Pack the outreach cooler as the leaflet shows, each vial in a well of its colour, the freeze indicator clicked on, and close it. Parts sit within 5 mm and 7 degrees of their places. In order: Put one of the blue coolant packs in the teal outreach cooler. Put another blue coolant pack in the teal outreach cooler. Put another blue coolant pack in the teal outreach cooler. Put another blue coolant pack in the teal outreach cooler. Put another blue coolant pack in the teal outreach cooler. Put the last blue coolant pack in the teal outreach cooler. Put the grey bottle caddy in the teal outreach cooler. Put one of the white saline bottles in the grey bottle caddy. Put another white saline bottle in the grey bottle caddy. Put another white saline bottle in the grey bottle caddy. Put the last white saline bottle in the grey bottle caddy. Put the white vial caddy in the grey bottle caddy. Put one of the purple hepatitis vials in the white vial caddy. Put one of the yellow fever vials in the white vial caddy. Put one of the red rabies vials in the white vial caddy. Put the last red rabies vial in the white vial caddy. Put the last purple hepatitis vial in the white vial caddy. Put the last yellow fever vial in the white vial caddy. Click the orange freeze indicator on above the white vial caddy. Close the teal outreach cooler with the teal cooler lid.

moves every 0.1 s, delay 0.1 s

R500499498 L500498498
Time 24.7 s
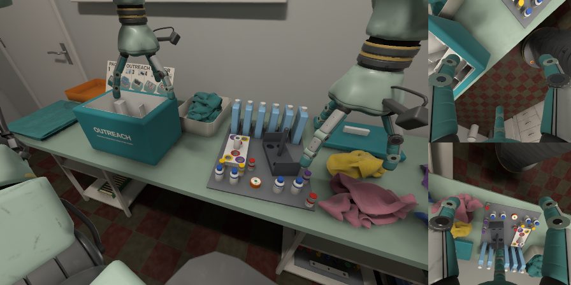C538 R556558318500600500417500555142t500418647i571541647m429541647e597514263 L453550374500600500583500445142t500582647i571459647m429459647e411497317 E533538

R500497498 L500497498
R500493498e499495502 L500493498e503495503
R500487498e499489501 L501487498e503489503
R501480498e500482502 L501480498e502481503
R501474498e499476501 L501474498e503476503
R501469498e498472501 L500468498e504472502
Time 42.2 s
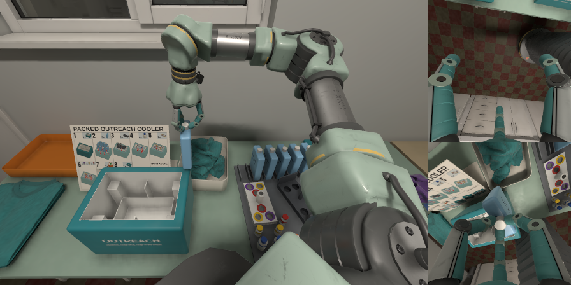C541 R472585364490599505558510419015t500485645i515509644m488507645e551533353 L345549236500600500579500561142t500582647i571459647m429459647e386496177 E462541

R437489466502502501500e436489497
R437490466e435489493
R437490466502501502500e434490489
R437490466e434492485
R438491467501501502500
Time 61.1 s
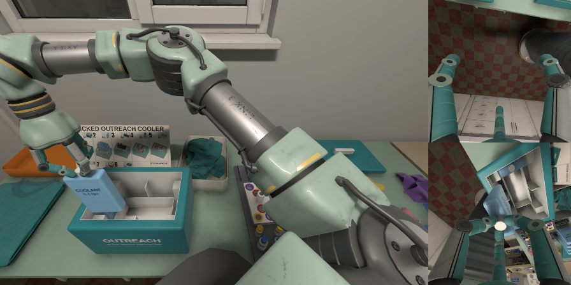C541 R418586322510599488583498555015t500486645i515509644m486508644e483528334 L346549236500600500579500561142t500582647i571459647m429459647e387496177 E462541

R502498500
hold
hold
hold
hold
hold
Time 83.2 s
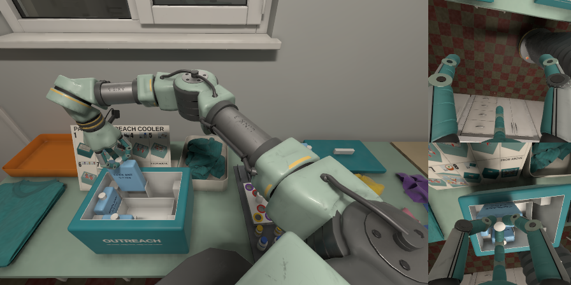C541 R422612353504599510580503441015t500485646i513506645m485508645e491552345 L346549235500600500579500561142t500582647i571459647m429459647e387496177 E462541

R504533498t502522487
R502533498501500500500t502522487
R501532498t502522487
R501530498501500500500t502522487
R502525498t502522487
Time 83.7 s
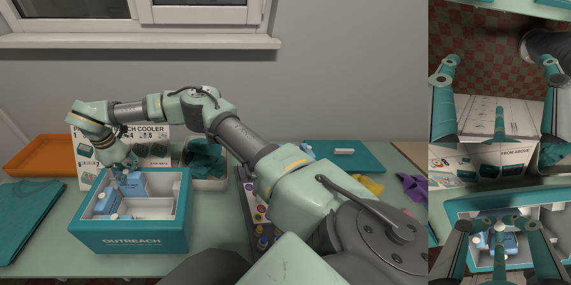C541 R423626353503599512581504441015t500485646i513506645m485508645e492559345 L346549235500600500579500561142t500582647i571459647m429459647e387496177 E462541

R503518499t502522487m526482480
R503512500t502522487
R502506500t502522487
R502503499t501512494i484491490m514490491
R501501498t500501500i499500500m501500500
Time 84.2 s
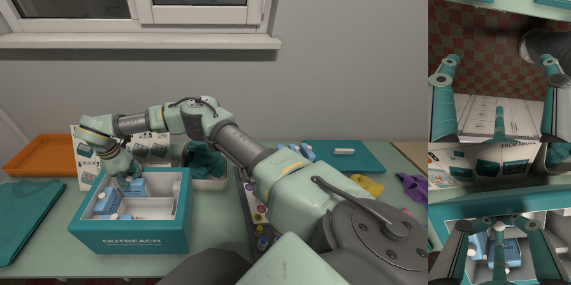C541 R423634352503599512581505441015t500485646i513506645m485508645e491565344 L346549235500600500579500561142t500582647i571459647m429459647e387496177 E462541

Rt500499500i501501500m499501500
R502498498t500498500i502501500m498501500
Rt500497499i502501499m497501499
Rt500497499i502501499
Rm499500500
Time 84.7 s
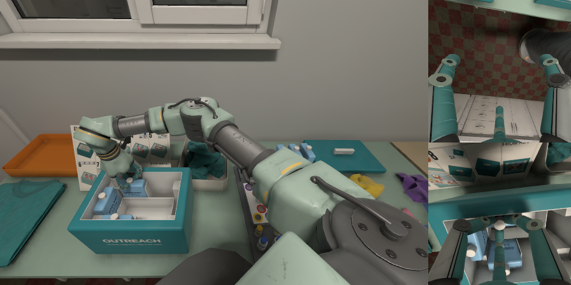C541 R423635352503599512580505441022t500481646i516508646m482510645e491565344 L346549235500600500579500561142t500582647i571459647m429459647e387496177 E462541

Rt500499500m502499500
R501497499
R501494498
R502488497
R502481498
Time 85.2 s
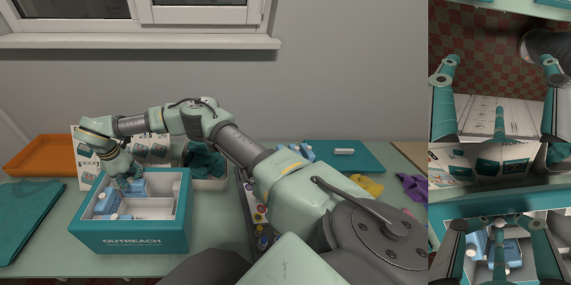C541 R422634352503599512580505441024t500479646i518509645m483509645e491564344 L346549236500600500579500561142t500582647i571459647m429459647e387496177 E462541

R503474499t500499500i501501500m499500500
R504470500t500498501i502502501m498501502
R510470502500499500500t500497501i503503501m496503502
R520472505500498500500t500497501e515486509
R534480510499496499500t500498500
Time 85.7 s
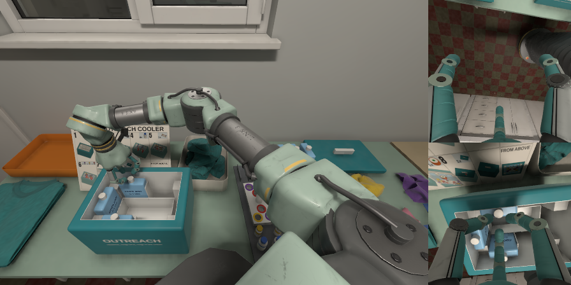C541 R423625352503599512581505441028t500478646i519510646m481510646e492559346 L346549236500600500579500561142t500582647i571459647m429459647e387496177 E462541

R548490515499494499500
R559499518498492498500
R565505520498491498500
R567506520498491498500
R567507520498492498500
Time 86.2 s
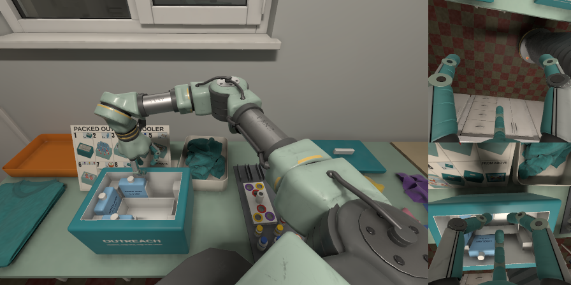C541 R442621358503599511585503448032t500476646i521512646m479512646e510556353 L346549236500600500579500561142t500582647i571459647m429459647e387496177 E462541

R564506519498492498500
R558505517498493499500
R548503514499494499500
R539502511499495499500
R531501509499496499500
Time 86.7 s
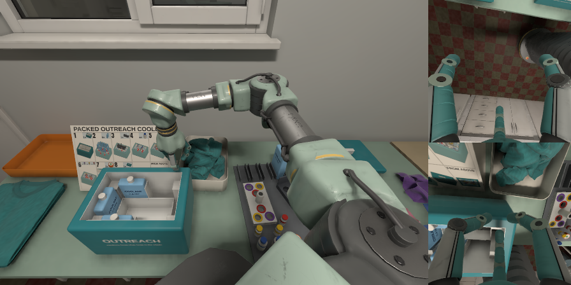C541 R468624365504600509591500459032t500476646i521512646m479512646e537556357 L345549235500600500579500561142t500582647i571459647m429459647e386496177 E462541

R526500507499497499500
R528499508499496499500
R536499511499495499500
R548498514499494499500
R559498517499493499500
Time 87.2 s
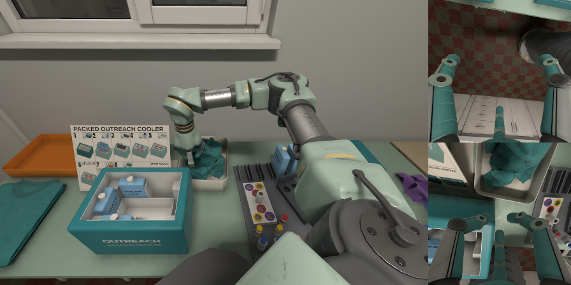C541 R479624369505600508593499463032t500476646i521512646m479512646e546555357 L345549236500600500579500561142t500582647i571459647m429459647e386496177 E462541

R565498519498492499500
R568498520498491499500
R568498521498491499500
R568498521498491498500
R568498521498491498500
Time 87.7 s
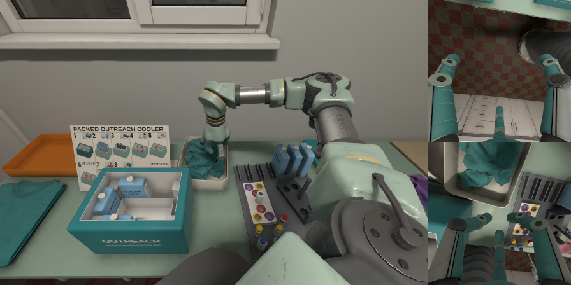C541 R504624377505600506597497474032t500476646i521512646m479512646e568554352 L345549236500600500579500561142t500582647i571459647m429459647e386496177 E462541

R568497520498491498500
R568498520498491499500
R568497520498491499500
R568498520498491499500
R568498520498491498500
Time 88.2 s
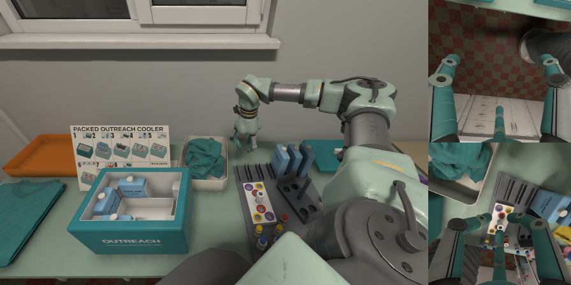C541 R535624386506600504599494489032t500476646i521512646m479512646e589555341 L345549236500600500579500561142t500582647i571459647m429459647e386496178 E462541

R567498520499491498500
R567497520499491498500
R565497519499492499500
R561498517498492499500
R551502515498493499500
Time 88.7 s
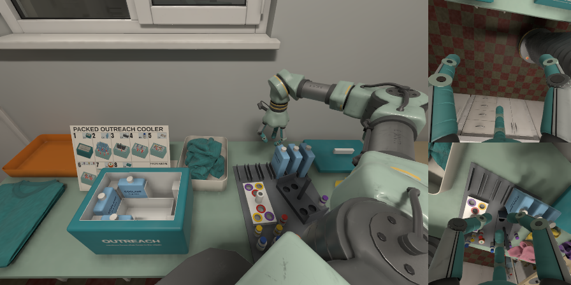C541 R562623395507600502600493501032t500476646i521512646m479512646e597556334 L345549236500600500579500561142t500582647i571459647m429459647e385496178 E462541

R540509511499494499500
R527515507
R515517503
R506515501
R502510500
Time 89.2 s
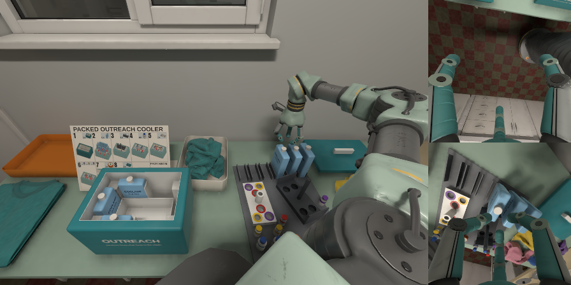C541 R576628399508600501599492507032t500476646i521512646m479512646e598557334 L345549236500600500579500561142t500582647i571459647m429459647e385496178 E462541

R500506499
R500503498
R500501498
R500500498
hold
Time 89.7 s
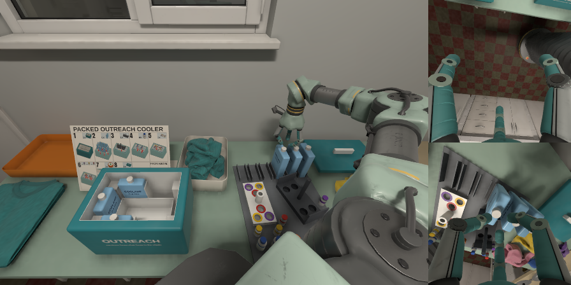C541 R576631399508600501599492507032t500476646i521512646m479512646e598557334 L345549236500600500579500561142t500582647i571459647m429459647e385496178 E462541

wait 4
R498498498
hold
R498498498
hold
hold
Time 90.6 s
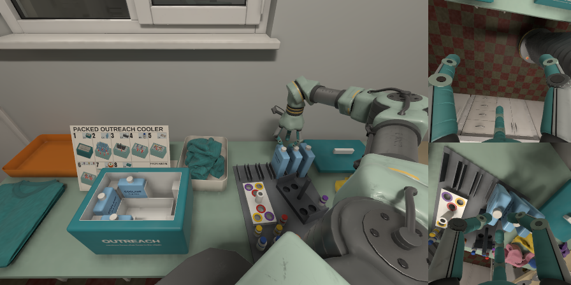C541 R576631399508600501599492507032t500476646i521512646m479512646e598557334 L345549236500600500579500561142t500582647i571459647m429459647e385496178 E462541

hold
R499506498500499500500
R499514498
R499520498
R499521498499500500500m501500500
R499518498t500505498i494497497m507496497
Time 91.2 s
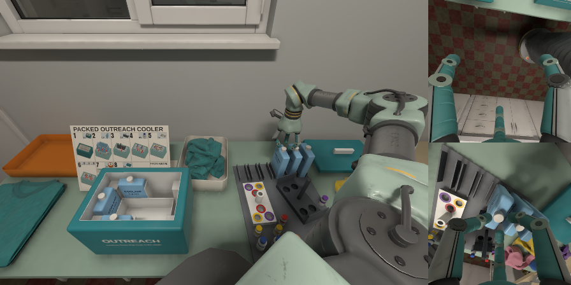C541 R575637398508600501599492508032t500476646i521512646m479512646e597559335 L345549236500600500579500561142t500582647i571459647m429459647e385496178 E462541

R499514498t500501500i499500500m501500500
R500508498t500506498i492496497m508495497
R500503498t500498501i502501501m497502501
Rt500498501i502501501
Rt500501502i504502502m497502502
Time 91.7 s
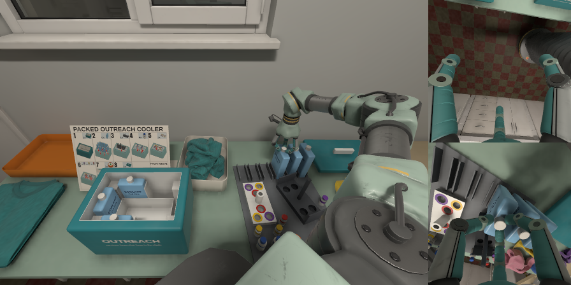C541 R575641398508600500599492508024t500479646i517510645m483510645e596559336 L345549236500600500579500561142t500582647i571459647m429459647e385496178 E462541

Rm498501501
Rt500505500
Rt500506499
Rt500510496i489493495m512493495
Rt500518490i477486486m524486486
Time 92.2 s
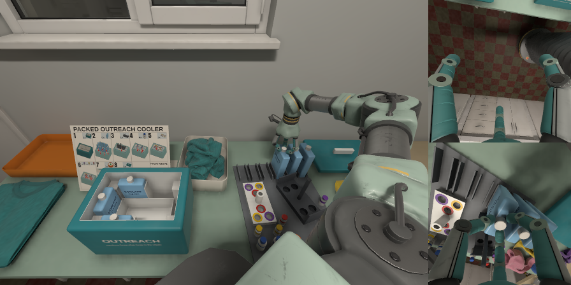C541 R575641398508600500599492508024t500484646i519511646m481511646e596559336 L345549236500600500579500561142t500582647i571459647m429459647e385496178 E462541

R501497499t500523485i469482478m531482478
R500490499i471485480m528484480
R500481499t500521487m528485480
R500477499i472486481
R500478498
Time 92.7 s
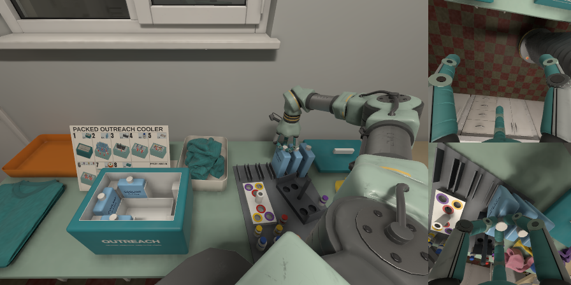C541 R575639398508600500599492508015t500487645i515508644m485508645e596559335 L345549236500600500579500561142t500582647i571459647m429459647e385496177 E462541

R500483498
R499489498
hold
hold
hold
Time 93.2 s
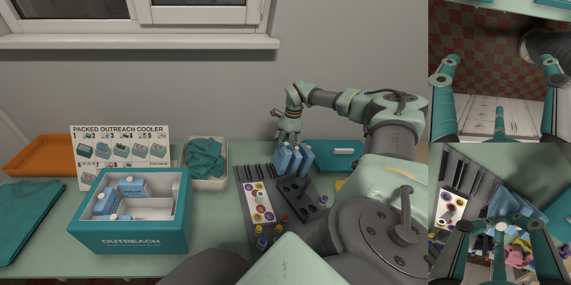C541 R575634398508600500599492508015t500487645i515508645m485508645e597558335 L345549236500600500579500561142t500582647i571459647m429459647e385496177 E462541

R498486497
R496476495501501499500
R487466490501505500500
R476463483500509501500
R461464475500515502500
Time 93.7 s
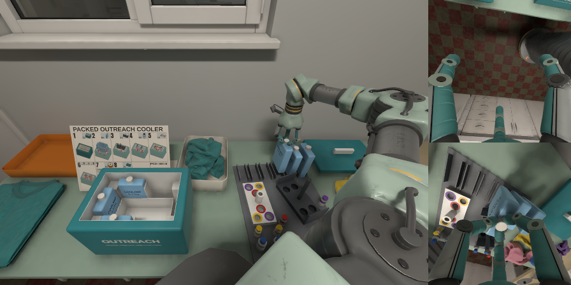C541 R573628397508600501600492505015t500488644i515508645m485508645e598557333 L345549236500600500579500561142t500582647i571459647m429459647e385496177 E462541

R451466468500518502500
R445469464499521502500
R443469463499522502500
R442470462499522502500e488490511 Le499500503
R442470462499522502500
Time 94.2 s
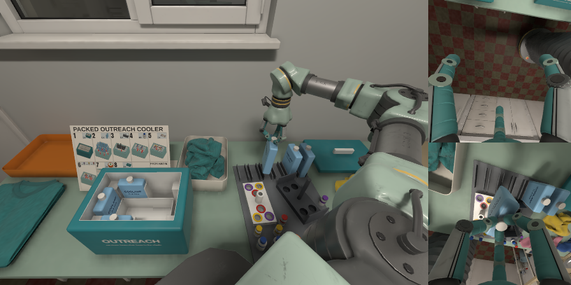C541 R550614383505600498597495476015t500488644i515508645m485508645e597555334 L345549236500600500579500561142t500582647i571459647m429459647e385496178 E462541

R442470462499522502500
R443470462499523502500
R442469462498523502500
R443470462498523502500
R442470462498522502500
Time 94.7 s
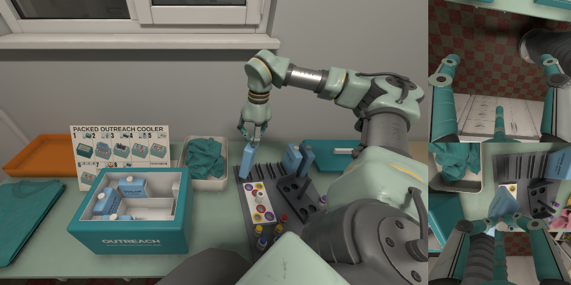C541 R528604370502600496586496449015t500488644i515508645m485508645e591551339 L345549236500600500579500561142t500582647i571459647m429459647e385496178 E462541

R443470462498522502500
R443470462498522502500e458485521
R443471462497523502500e456485520
R442472462497523502500
R441474462497523501500
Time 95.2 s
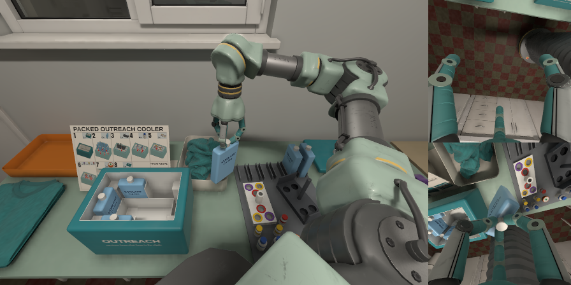C541 R504592355498600493566497425015t500488644i515508645m485508645e576546348 L345549236500600500579500561142t500582647i571459647m429459647e386496177 E462541

R441477461497523501500
R441480461497524501500
R441481461497524501500
R440483461496524501500
R441483461496523501500
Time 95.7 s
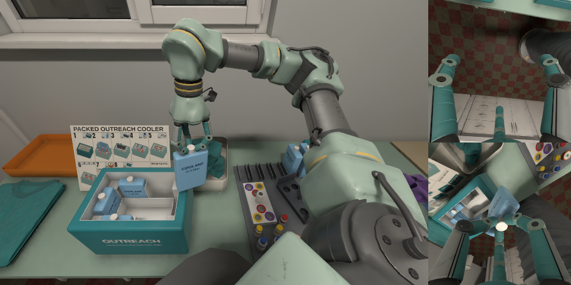C541 R479584339494599491538494408015t500488644i515508645m485508645e553542355 L345549236500600500579500561142t500582647i571459647m429459647e386496177 E462541

R443484462496523501500
R448485465497521501500
R454489469497519501500
R464497476497515501500
R474507482498511501500
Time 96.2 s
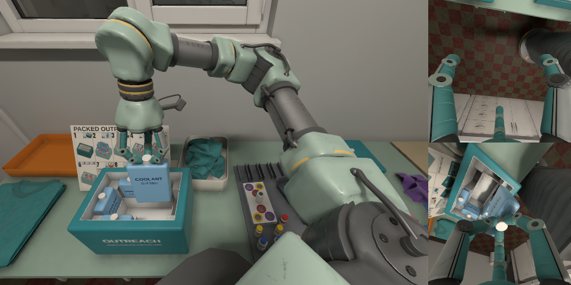C541 R457579325491599489509489401015t500488644i515508645m485508645e527541356 L345549235500600500579500561142t500582647i571459647m429459647e386496177 E462541

R486514489
R494516494499503501500
R499512498
R501508499
R502503500
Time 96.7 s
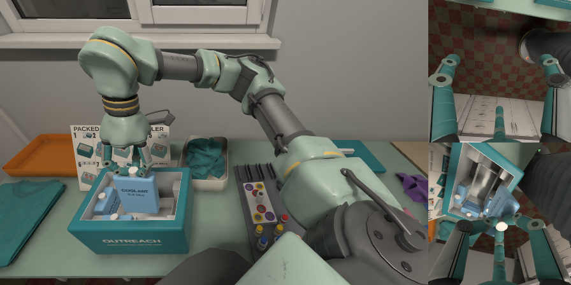C541 R451585321489599488501488401015t500488644i515508645m485508645e519545355 L346549236500600500579500561142t500582647i571459647m429459647e386496177 E462541

R502501500
R502500500
hold
hold
hold
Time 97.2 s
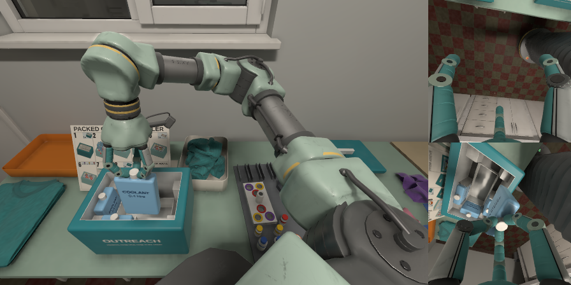C541 R451586322489599488501488401015t500488644i515508645m485508645e520547355 L345549235500600500579500561142t500582647i571459647m429459647e386496177 E462541

hold
hold
R503498499
R504498500
hold
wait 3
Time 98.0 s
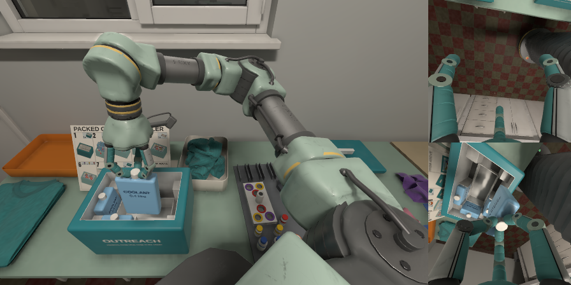C541 R451586322489599488501488401015t500488644i515508645m485508645e520547355 L345549235500600500579500561142t500582647i571459647m429459647e386496177 E462541

R501505501501501500500
R501512502
R501521501
R501525500
R502528499
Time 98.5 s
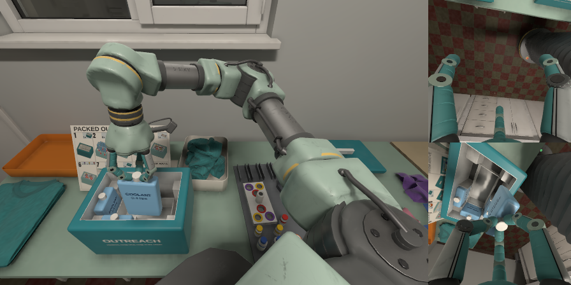C541 R451591322489599489500489401015t500488644i515508645m485508645e520549356 L345549235500600500579500561142t500582647i571459647m429459647e386496177 E462541

R502527498t500520488i471487480m529486480
R502523498
R502518498
R504513499
R506509499
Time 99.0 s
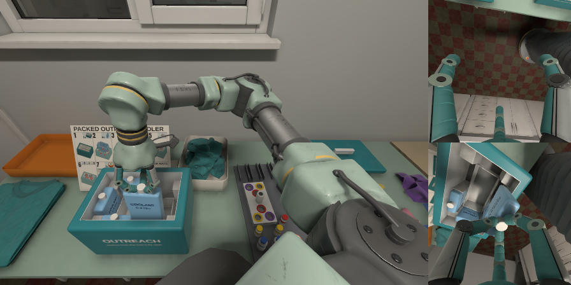C541 R451602322489599489500489401015t500488644i515508645m485508645e521556356 L345549235500600500579500561142t500582647i571459647m429459647e386496177 E462541

R503508499500500498500
R498508498500500496500
R496506498
hold
hold
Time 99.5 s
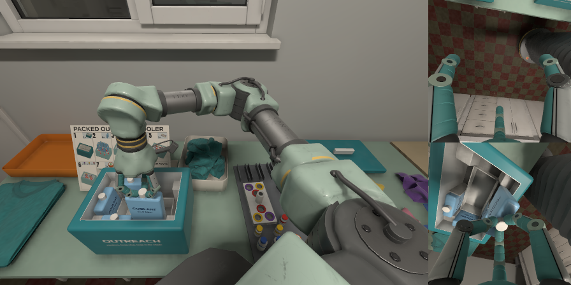C541 R450606321493599489500488401015t500488644i515508645m485508645e519559356 L345549235500600500579500561142t500582647i571459647m429459647e386496177 E462541

hold
hold
R500504499500500498500
R496512499500500497500
R494521499500500495500
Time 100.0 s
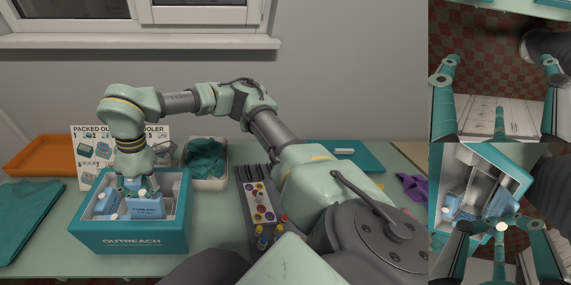C541 R450608321495599489500489401015t500488644i515508645m485508645e517559355 L345549235500600500579500561142t500582647i571459647m429459647e386496177 E462541

R493527499500500495500
R496531499
R499533500499500499500
R501533501
R502533501t500520487i472485480m528484480
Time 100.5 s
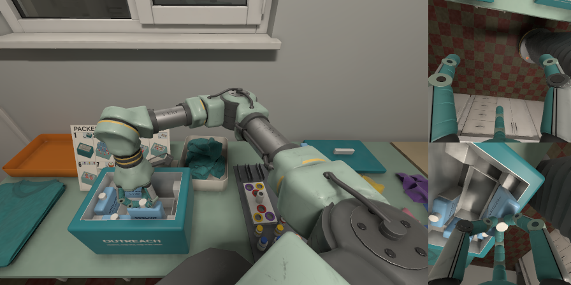C541 R448619321499599488499488401015t500488644i515508644m485508645e514565354 L346549236500600500579500561142t500582647i571459647m429459647e387496177 E462541

R503543502499500499500
R502550503
R498500504499500500500t500517490i473482483m528482481
R498499506
L497500508
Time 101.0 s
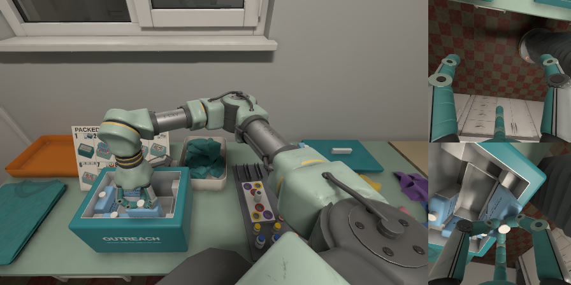C541 R446619323496599488499488401015t500489643i515510643m485510644e513566356 L345549237500600500579500561142t500582647i571459647m429459647e385496181 E462541

hold
hold
R502502495
R501501496
R501500498
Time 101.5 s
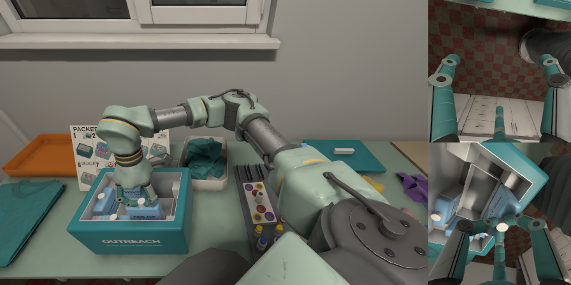C541 R446619322496599488499488401015t500488644i516508644m486508644e514565355 L345548235500600500579500561142t500582647i571459647m429459647e386496178 E462541

R501499500500500500500
R502497501
R502495500t500520487
R502494498
R503494495
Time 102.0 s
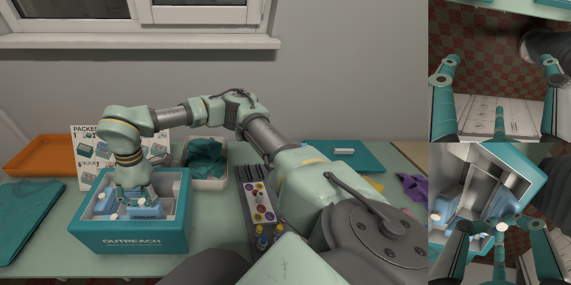C541 R447618322497599488499488401015t500488644i516508644m485508644e514565354 L345549236500600500579500561142t500582647i571459647m429459647e386496177 E462541

hold
hold
hold
hold
hold
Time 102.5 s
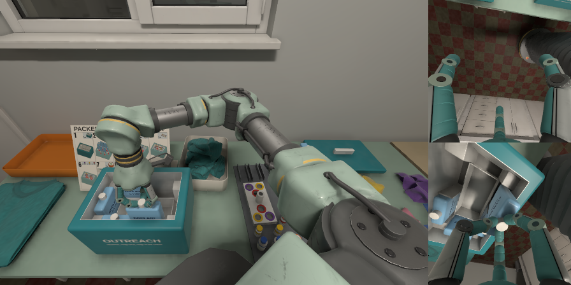C541 R447618321497599488499488401015t500488644i516508644m485508644e514565354 L346549235500600500579500561142t500582647i571459647m429459647e386496177 E462541

Ri471485480
hold
hold
R502501499499500500500
R502505500
R502513501499500499500
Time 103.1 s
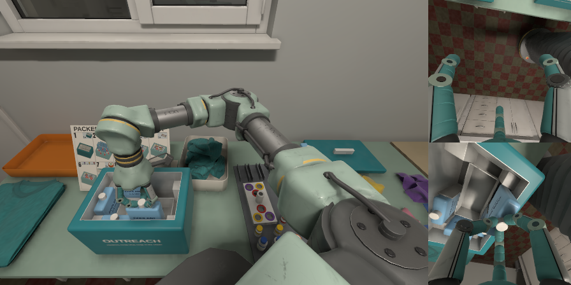C541 R447618321497599487499487401015t500488644i516508644m485508644e514565354 L346549235500600500579500561142t500582647i571459647m429459647e386496177 E462541

R502518502
R502524501499500500500
R502526501
R502527501
R502525501
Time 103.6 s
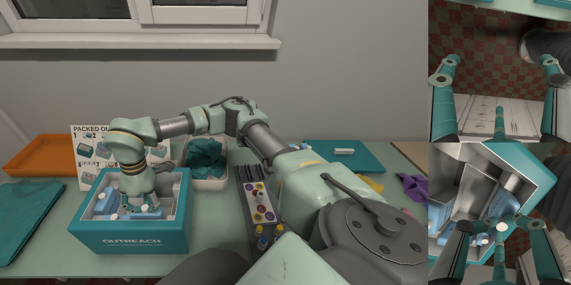C541 R447627321497599486499486401015t500488644i516508644m485508644e515570354 L346549235500600500579500561142t500582647i571459647m429459647e386496177 E462541

R502520500
R502514500
R502508500
R501505500t500515491i478488486m522488486
R501502501t500505497i492496496m508496496
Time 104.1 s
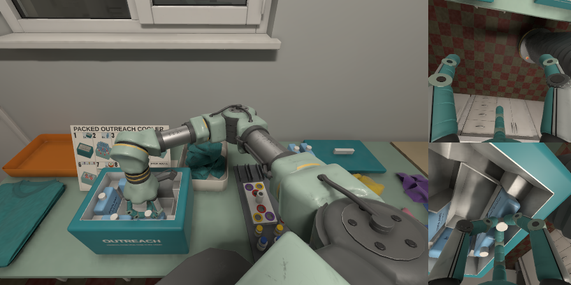C541 R447635321497599486499486401014t500488644i516508644m485508644e516576353 L346549235500600500579500561142t500582647i571459647m429459647e386496177 E462541

Rt500499500i501500500m499500500
R502499502500500500500t500498500i502501500m499501500
Rt500497500i502501500m498501500
Rt500496500i502501500m498501500
Rt500497500i502501500m498501499
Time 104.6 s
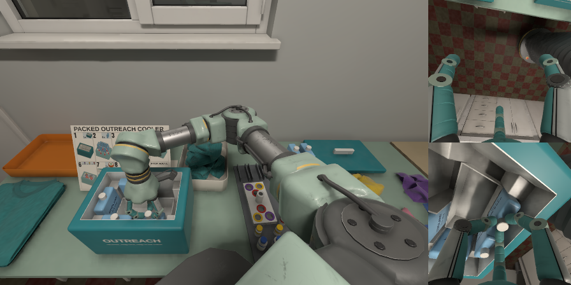C541 R447636322497599486499486401022t500484644i518509645m482510645e516576353 L346549236500600500579500561142t500582647i571459647m429459647e386496178 E462541

Ri501500500
Ri499499500
R501496500t500496501i500501501m500500501
R501492501t500494502i501502502m499501502
R501484501t500494502m499501502
